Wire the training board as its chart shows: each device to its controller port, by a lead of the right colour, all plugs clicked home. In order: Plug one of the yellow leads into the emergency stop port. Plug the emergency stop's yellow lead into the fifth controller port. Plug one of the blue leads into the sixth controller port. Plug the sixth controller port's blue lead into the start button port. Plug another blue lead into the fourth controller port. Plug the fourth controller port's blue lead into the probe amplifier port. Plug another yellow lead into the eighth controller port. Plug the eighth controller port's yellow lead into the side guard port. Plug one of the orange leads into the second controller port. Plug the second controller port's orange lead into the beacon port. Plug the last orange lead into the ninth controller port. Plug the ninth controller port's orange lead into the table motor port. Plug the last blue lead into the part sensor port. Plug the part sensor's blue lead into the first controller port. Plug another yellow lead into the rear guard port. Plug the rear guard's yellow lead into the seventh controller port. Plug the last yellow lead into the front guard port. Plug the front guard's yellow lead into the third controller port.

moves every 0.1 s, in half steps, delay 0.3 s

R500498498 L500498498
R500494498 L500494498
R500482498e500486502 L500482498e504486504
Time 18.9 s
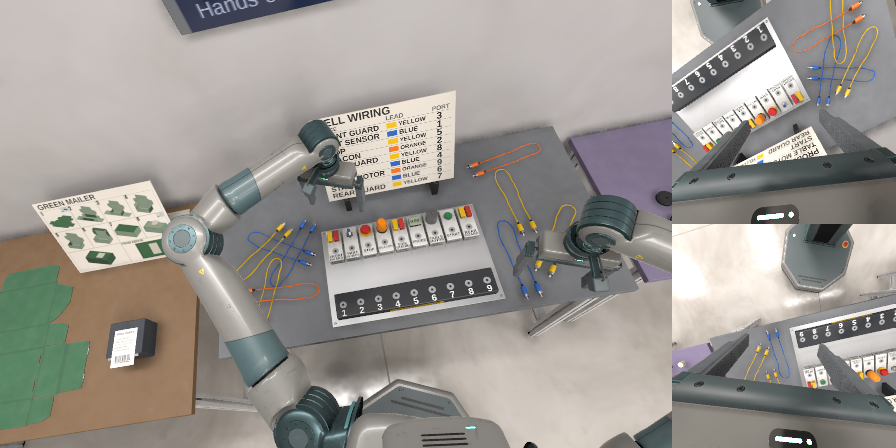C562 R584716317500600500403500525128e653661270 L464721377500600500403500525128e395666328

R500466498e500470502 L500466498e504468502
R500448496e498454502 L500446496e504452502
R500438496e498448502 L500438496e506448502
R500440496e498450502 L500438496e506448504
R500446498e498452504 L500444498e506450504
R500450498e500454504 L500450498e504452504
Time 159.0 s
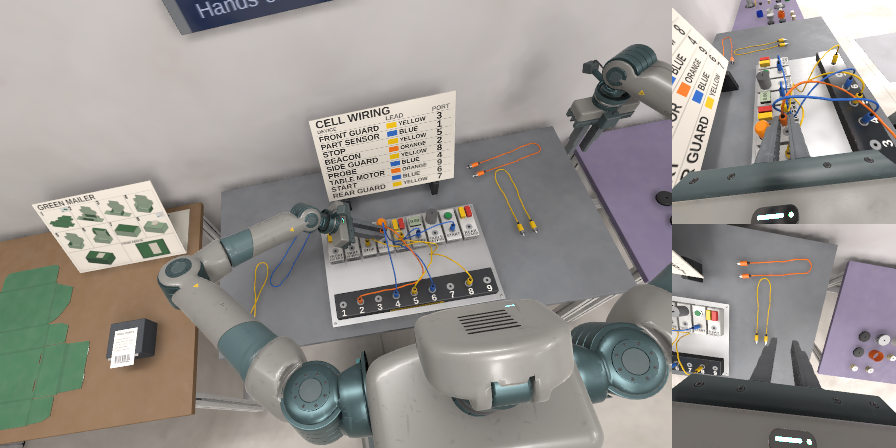C562 R624722407500600500599500514027e666659332 L493764374574567510513500401014e380693316

hold
hold
hold
L500506498
L500514498
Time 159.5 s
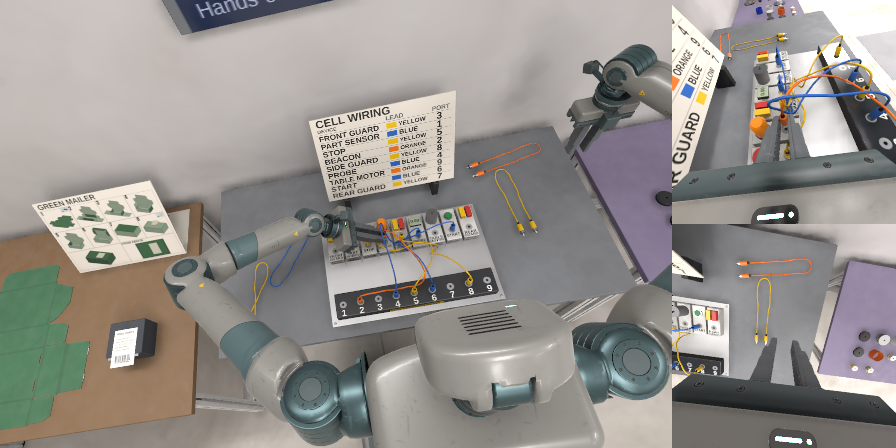C562 R624722406500600500599500514027e666659332 L493769374574567510513500401014e381696316

L500520498
L498520498
L498522498
L498524498
L498530498
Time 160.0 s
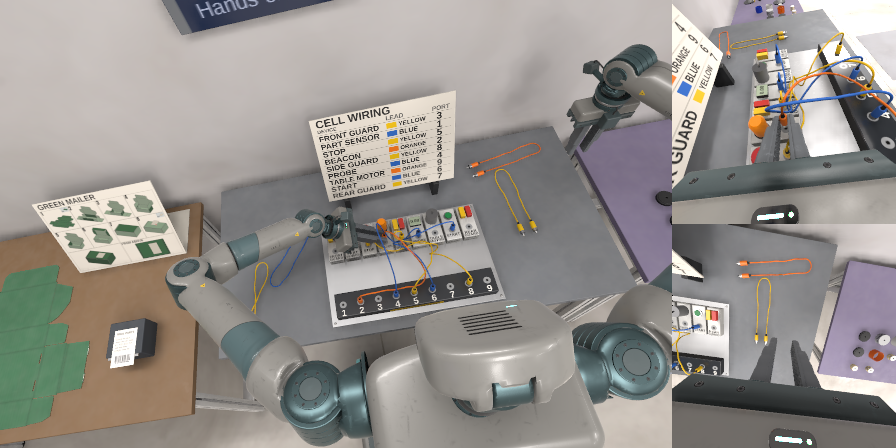C562 R624722406500600500599500514027e666659332 L494771374574567510513500401014e382697316

L498532498
L498530498
hold
L498518498
hold
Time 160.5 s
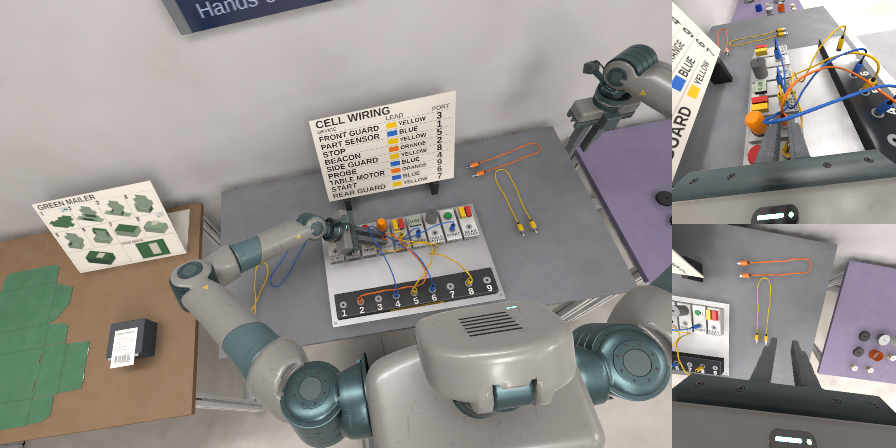C562 R624722406500600501599500514027e666659332 L494774374574566510513501401014e382700316

hold
hold
L498510498
L498502498498500504510
hold
L502494500
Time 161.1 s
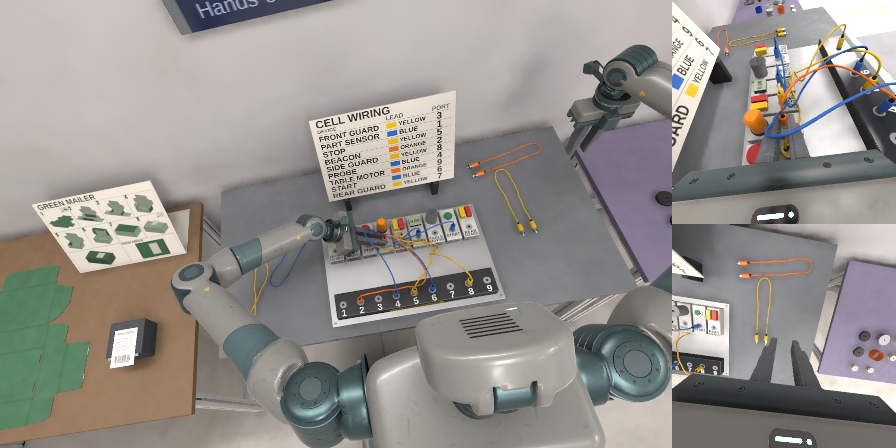C562 R624722406500600501599500514027e666659332 L494775374575565510513501401014e382701315

L501494496
hold
hold
L496496498
L488490498
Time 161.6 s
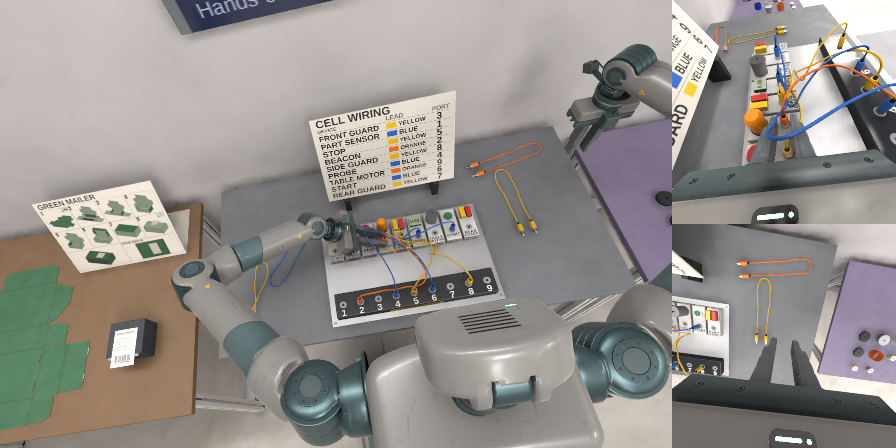C562 R624722406500600500599500514027e666659332 L494776374574567509513500401024e383700316

L474476495
L453450492
L431422489
L417392487500498500500
L413374487496496503503e447426445
